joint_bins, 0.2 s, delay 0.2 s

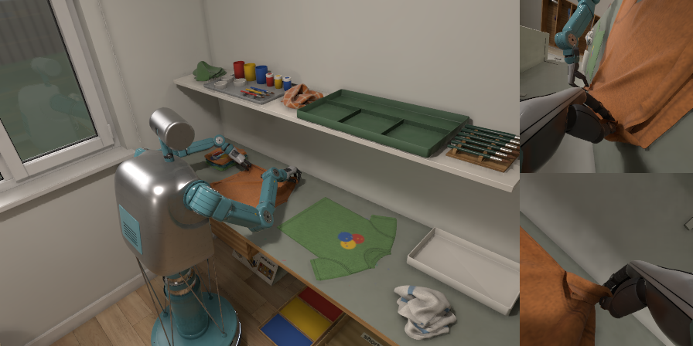R joints 53 8 -41 76 -10 -54 46, 713 -87 843, 45 0 -89, 89 2 45, 0, tips 13 46 121, 22 57 125, 3 57 124. L joints 66 42 -55 74 98 -54 -88, 640 218 841, 49 -8 -87, 2 100 -9, 0, tips 16 -45 123, 22 -56 126, 2 -49 123. Torso joints 238. Base. Camera -425 -1174 1875, 54 66 -52, 73 -68 -9

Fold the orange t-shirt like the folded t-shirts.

143 123 129 93 142 148 117 0 128 128 128 128 128 128 128 128 128 134 114 128 105 129 123 119 0 128 128 128 128 128 128 128 128 128 128 128 128 128
